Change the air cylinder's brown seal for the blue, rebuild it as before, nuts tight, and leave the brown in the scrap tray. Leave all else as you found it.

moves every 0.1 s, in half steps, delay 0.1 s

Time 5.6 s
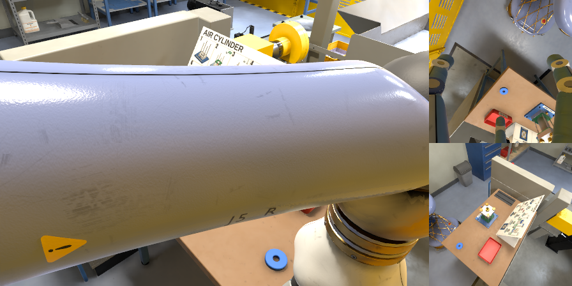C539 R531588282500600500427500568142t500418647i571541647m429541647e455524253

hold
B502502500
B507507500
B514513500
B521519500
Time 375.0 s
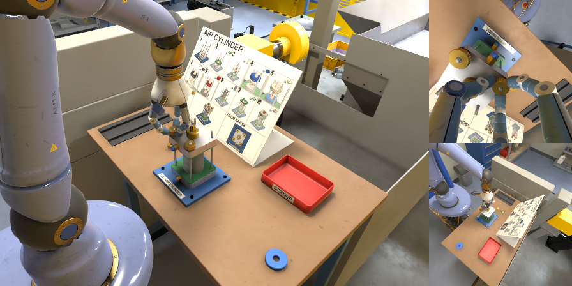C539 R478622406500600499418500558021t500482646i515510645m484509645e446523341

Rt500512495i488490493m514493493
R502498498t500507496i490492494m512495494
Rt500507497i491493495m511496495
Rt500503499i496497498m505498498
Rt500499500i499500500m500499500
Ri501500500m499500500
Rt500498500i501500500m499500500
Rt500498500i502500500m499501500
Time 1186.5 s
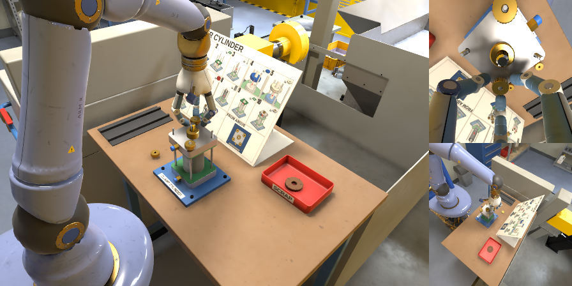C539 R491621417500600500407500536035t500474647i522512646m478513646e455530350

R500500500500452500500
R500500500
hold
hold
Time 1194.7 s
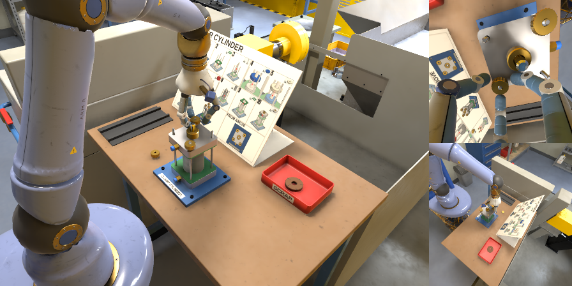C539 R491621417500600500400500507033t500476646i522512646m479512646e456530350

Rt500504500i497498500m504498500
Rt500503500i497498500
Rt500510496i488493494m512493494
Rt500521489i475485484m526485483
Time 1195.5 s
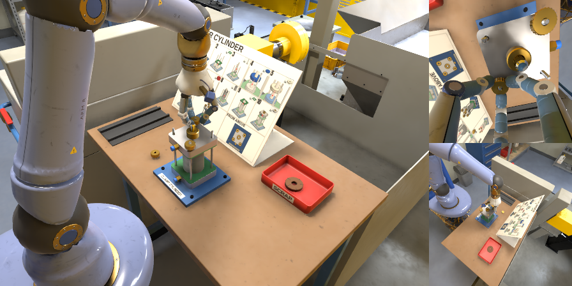C539 R491621417500600500401500515020t500481645i515508645m485510645e456530350

R500498500500592500500i481490489m520486487
R500498500500594500500t500518490i479488486m522484484
R500498500500592500500t500520489i476487484m524483482
R500498498500580500500t500521488m525482481
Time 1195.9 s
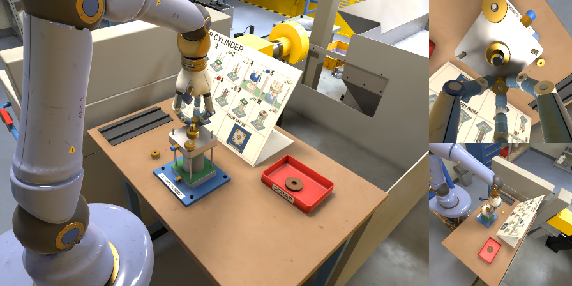C539 R491621417500600500433500574020t500482645i515509645m485510645e455530351

R500496498500546500500i476487483
R500496498500516500500
Rt500521488i476486483m526482481
Ri475486483m526481480
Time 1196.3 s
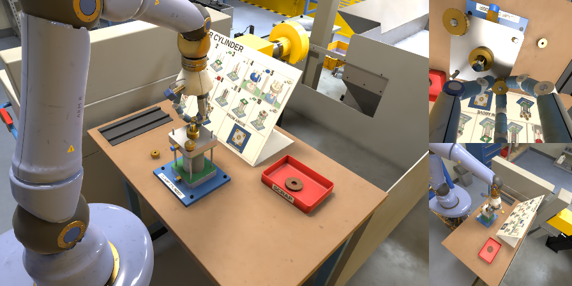C539 R491621417500600500458500591020t500482645i515509645m485510645e454530351

Rt500516492i482489489m519486487
Rt500505498i494497497m506496497
Rt500499500i501500500m499500500
Rt500499500i501500500m499500500
Rt500498500i501500500m499500500
R500500500t500498500i501501500m499501500
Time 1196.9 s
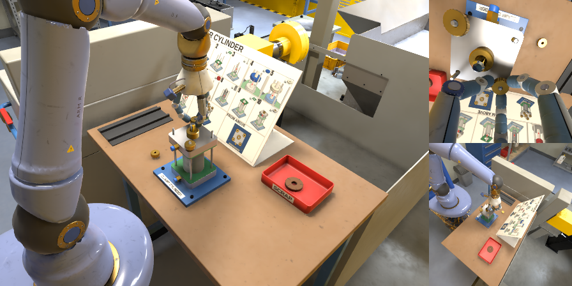C539 R491621417500600500457500590025t500480646i517510645m482512646e454530351

Rt500497499i502501499m499501499
Rt500498499m499501499
Rt500499500i502501500m498501500
Rt500498501i503501501m497501501
R500500500500490500500i503501502
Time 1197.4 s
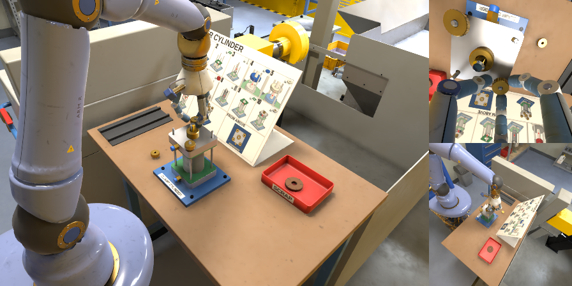C539 R491621417500600500457500590029t500477645i519511645m481513646e454530351

R500500500500458500500t500498501i503501502m498500501
R500498500500424500500t500498501i502501501
R500498500500410500500m499500500
R500500500500406500500m499500500
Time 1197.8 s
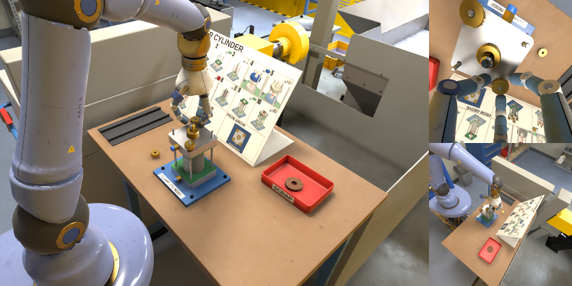C539 R491621417500600500425500567035t500475646i522512647m478513647e455530350

R500500498500408500500
R500500498500420500500
R500498500500452500500
hold
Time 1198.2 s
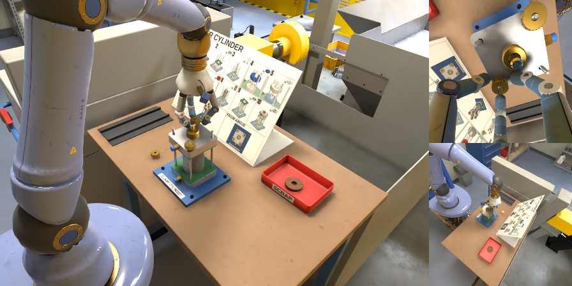C539 R491621417500600500401500510035t500474647i522513647m478513647e456530350

hold
Rt500501500
Rt500505500i496498500m504498500
hold
Rt500505500i496498500m504498500
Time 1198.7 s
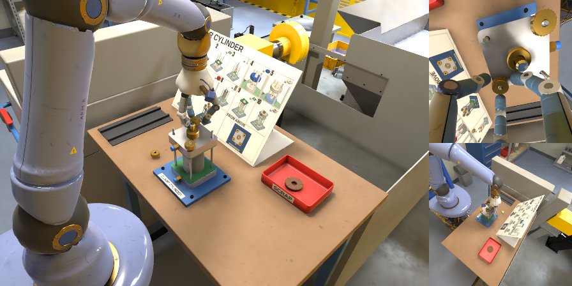C539 R491621417500600500400500508031t500477647i521512647m479512647e456530350

Rt500501499i498499499m502499499
Rt500510496i487493494m513492494
Rt500519491i477487486m523486486
Rt500519491i477487486m523487486
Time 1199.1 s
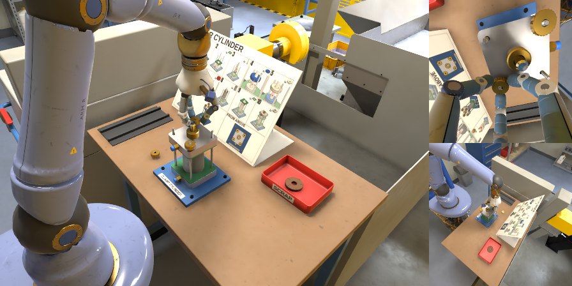C539 R491621417500600500400500508022t500481646i516509645m483509646e456530350

hold
R498500500500524500500t500516492i479489488m521488488
R498500500500562500500t500515492i480490488m520489488
R500500500500586500500t500515493i481491490m519489489
